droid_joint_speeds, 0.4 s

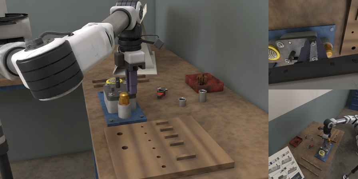R joints 75 96 -74 133 -75 97 53, 572 -42 78, 0 0 -100, 13 -99 0, 18. Torso joints 481. Base. Camera 400 -822 383, 21 91 -36, 97 -24 -3

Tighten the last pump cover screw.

[0.01, 0.07, 0.01, -0.01, 0.06, -0.03, -2.03, 0.84, -0.015, 0.000, 0.000, 0.000]
